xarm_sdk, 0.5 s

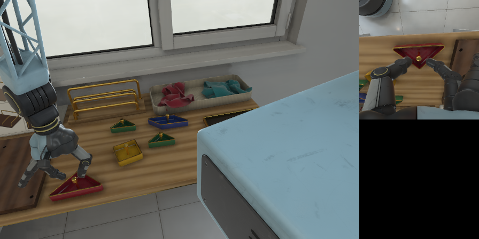R 636 403 79, 0 0 -100, 34 94 0, 35, tips 0 -30 176, 30 125 157, 0 28 178, -30 125 157. Camera 63 298 611, 72 -35 -60, -46 -89 -4
arm.set_servo_cartesian([635.9, 403.3, 79.1, -179.7, 0.0, 160.0])
arm.set_gripper_position(193)
arm.move_thumb(0.0, -29.9, 175.9)
arm.move_index(30.3, 124.9, 156.6)
arm.move_middle(0.0, 27.9, 178.2)
arm.move_ring(-30.3, 124.9, 156.6)

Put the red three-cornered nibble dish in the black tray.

arm.set_servo_cartesian([635.8, 403.7, 55.1, -179.8, 0.0, 160.0])
arm.move_thumb(0.0, -30.0, 175.8)
arm.move_index(30.3, 124.8, 156.7)
arm.move_middle(0.0, 28.0, 178.1)
arm.move_ring(-30.3, 124.8, 156.7)
